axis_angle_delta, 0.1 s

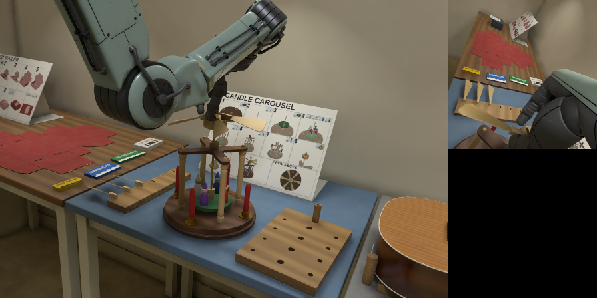R 587 51 305, -7 11 -99, 45 89 7, 7, tips 20 37 148, 21 74 150, 8 53 78, -13 49 72. Base. Camera -186 -415 527, 83 44 -34, 49 -87 7

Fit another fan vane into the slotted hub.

position: 0.0 0.4 1.5; rotation: 0.00 0.01 -1.00 0.5; gripper: 0.7; thumb: 0.0 0.1 0.0; index: 0.0 0.0 0.0; middle: 0.0 -0.1 0.9; ring: 0.0 0.0 0.5
base: 0.0 0.0 0.0
